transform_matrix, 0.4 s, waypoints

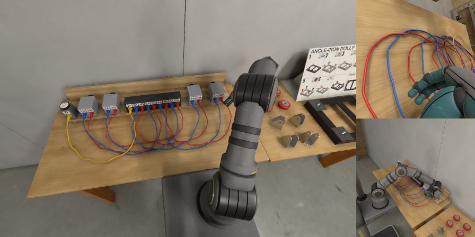R 478 -191 974, 33 -6 -94, -37 91 -19, 36, tips 12 15 104, 20 63 105, 5 63 105. Base. Head -9 55. Camera 11 147 1554, 57 -9 -82, -15 -99 0
matrix: -0.866 -0.372 0.333 0.478 -0.414 0.908 -0.063 -0.191 -0.279 -0.193 -0.941 0.974; gripper: 0.036; thumb: 0.012 0.015 0.104; index: 0.020 0.063 0.105; middle: 0.005 0.063 0.105
base: 0.000 0.000 0.000
head: -0.151 0.958

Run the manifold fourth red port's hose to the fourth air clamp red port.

matrix: -0.867 -0.374 0.328 0.419 -0.415 0.908 -0.061 -0.204 -0.275 -0.189 -0.943 1.011
head: -0.150 0.958
